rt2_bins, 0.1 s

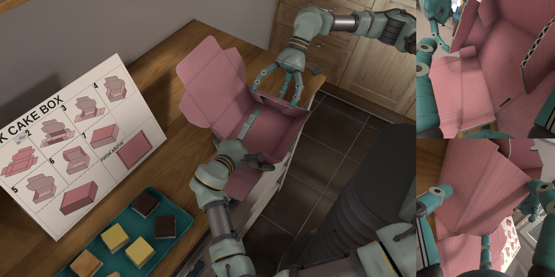R 527 -106 951, -7 68 -73, -6 73 68, 123, tips 0 -61 147, 63 36 146, -64 37 146. L 515 67 923, 9 -96 -26, -87 5 -48, 142, tips 0 112 126, 71 -41 146, -98 -56 127. Base. Camera 246 633 1686, 37 -50 -78, -80 -61 1

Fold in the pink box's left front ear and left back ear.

0 128 127 128 136 129 126 49 128 128 128 128 128 128 129 127 128 128 128 128 128 128 128 0 128 128 128 128 128 128 128 128 128 128 128 128
